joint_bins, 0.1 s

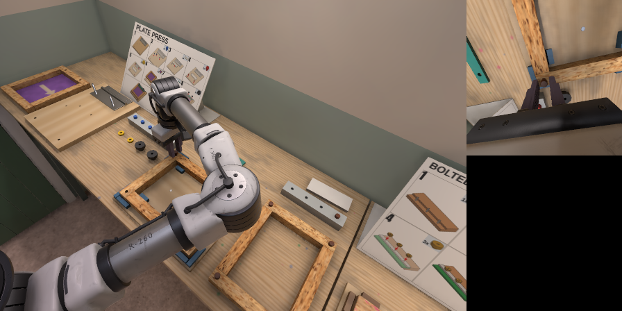R joints 28 103 -91 102 -78 86 -19, 699 202 64, 0 0 -100, -100 -4 0, 21. Torso joints 596. Base. Camera 390 -248 644, 55 39 -74, 65 -76 8

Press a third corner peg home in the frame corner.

128 128 128 127 128 129 128 48 128 128 128 128
